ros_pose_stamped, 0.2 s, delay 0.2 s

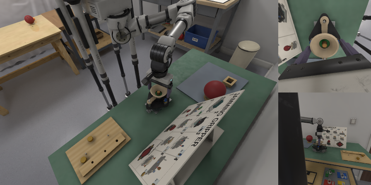R 608 -82 104, 0 1 -100, -97 -22 0, 96. Base. Camera 887 -409 618, -51 38 -77, 67 73 -9
pose: {position: {x: 0.6082, y: -0.0821, z: 0.1041}, orientation: {x: -0.782, y: 0.624, z: 0.004, w: 0.001}}
gripper: {position: 0.0964}
base: {forward: 0.0000, left: 0.0000, turn_left: 0.000}

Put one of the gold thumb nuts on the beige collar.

pose: {position: {x: 0.6081, y: -0.0832, z: 0.1171}, orientation: {x: -0.782, y: 0.623, z: 0.003, w: 0.002}}
base: {forward: -0.0001, left: -0.0002, turn_left: 0.000}
